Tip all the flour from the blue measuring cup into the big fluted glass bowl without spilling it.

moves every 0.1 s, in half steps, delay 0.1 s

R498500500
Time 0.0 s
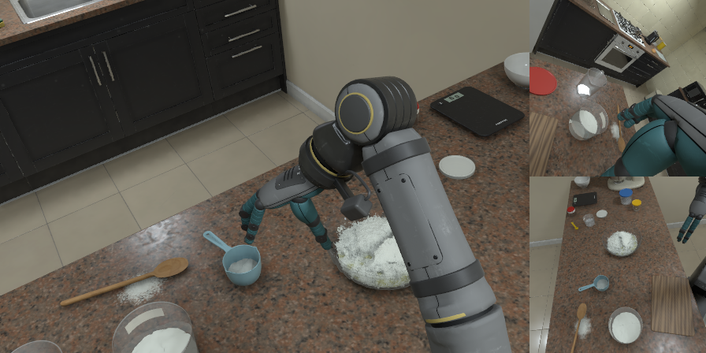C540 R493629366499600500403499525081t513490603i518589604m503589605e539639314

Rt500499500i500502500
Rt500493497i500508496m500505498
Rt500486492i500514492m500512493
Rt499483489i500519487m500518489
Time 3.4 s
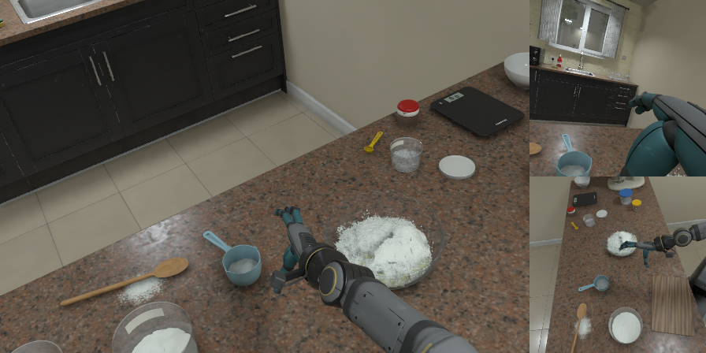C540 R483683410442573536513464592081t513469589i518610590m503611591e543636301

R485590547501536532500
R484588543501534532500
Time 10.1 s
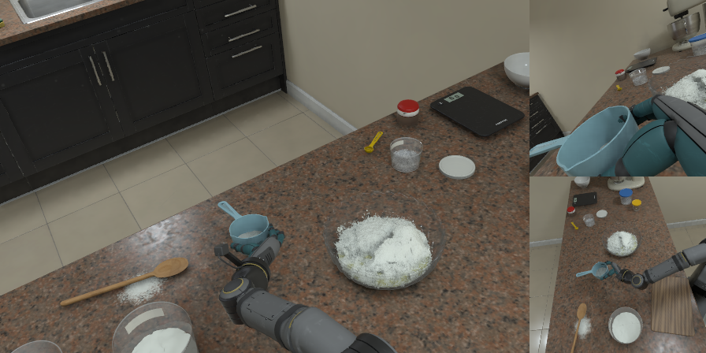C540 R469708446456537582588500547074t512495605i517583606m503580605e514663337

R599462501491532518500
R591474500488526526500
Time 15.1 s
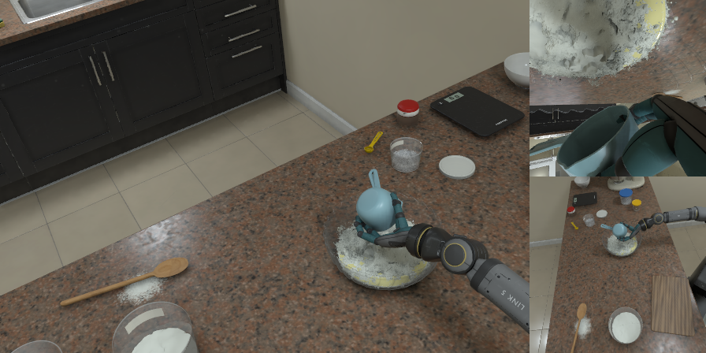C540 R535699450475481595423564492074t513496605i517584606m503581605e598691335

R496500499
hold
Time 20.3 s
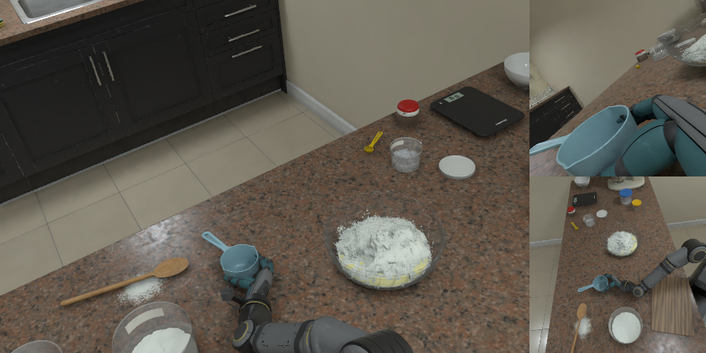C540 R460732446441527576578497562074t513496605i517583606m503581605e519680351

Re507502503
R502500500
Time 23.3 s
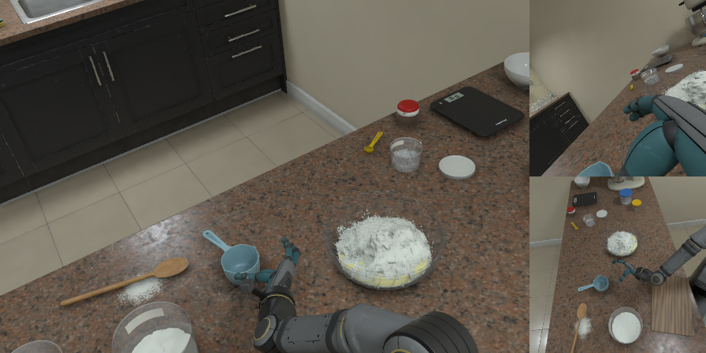C540 R474707430441527576578497562081t512479598i518600598m503600599e532653337

hold
hold
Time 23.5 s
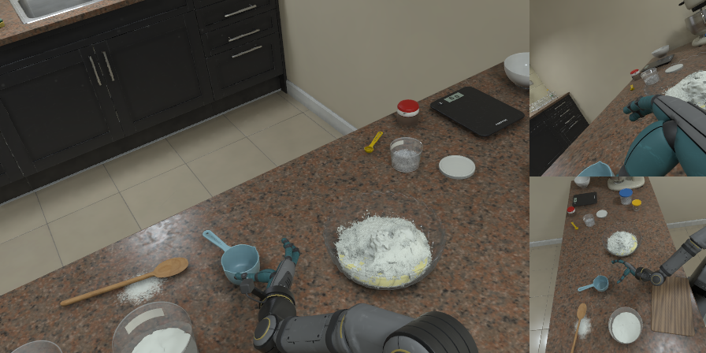C540 R474707430441527576578497562081t512479598i518600598m503600599e532653337

hold
hold
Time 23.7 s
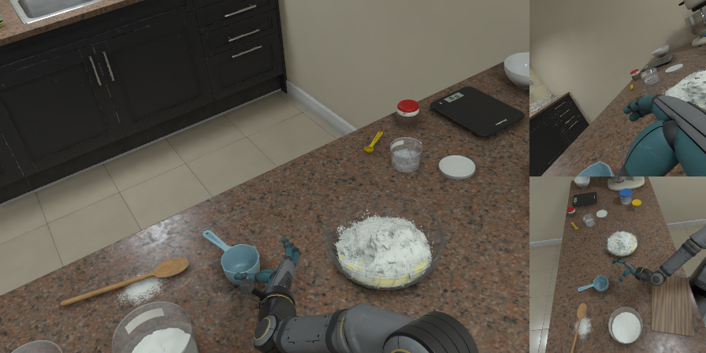C540 R474707430441527576578497562081t512479598i518600598m503600599e532653337

hold
hold
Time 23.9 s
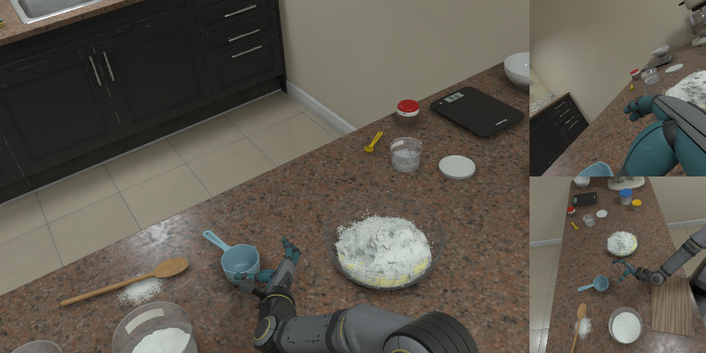C540 R474707430441527576578497562081t512479598i518600598m503600599e532653337

hold
hold
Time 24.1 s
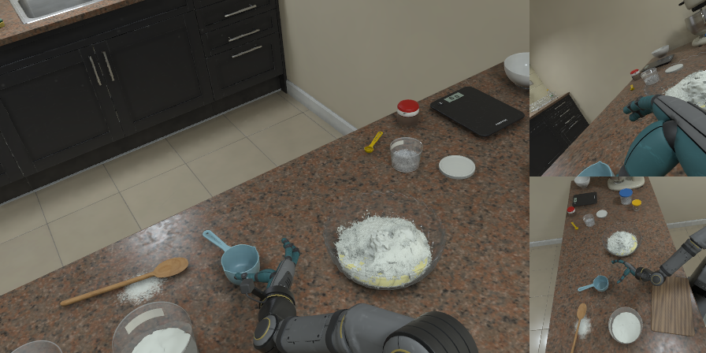C540 R474707430441527576578497562081t512479598i518600598m503600599e532653337

done
